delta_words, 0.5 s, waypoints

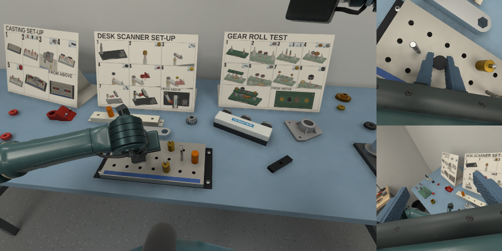R 43 8 265, -79 7 62, 61 22 76, 110. L -139 425 358, -11 84 52, 97 -1 22, 20. Base. Camera 481, 0 67 74, 100 0 0

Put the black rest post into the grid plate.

R right 0 L down 11 close 20 B500500500
